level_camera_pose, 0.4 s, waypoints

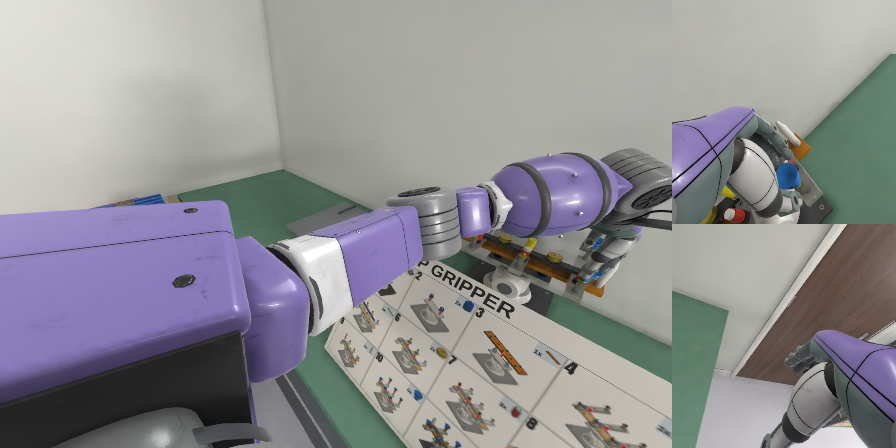R 460 41 -347, 0 100 0, 96 0 29, 96, tips 15 -12 123, 21 106 124, 4 106 125, -13 107 122. L 507 309 330, -1 100 -2, -89 -2 -46, 37, tips 15 -21 124, 24 -73 125, 6 -73 125, -10 -40 65. Base. Head 63 32. Camera 516, 0 52 85, 100 0 0
R615510163500600500596500529096t500500500i500500500m500500500r500500500 L627577332499600498411498454037t500500500i500500500m500500500r500500500 B500500500 E500500

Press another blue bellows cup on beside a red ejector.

L626574332501600500411501454037i500501500m500501500r500500501 E499500
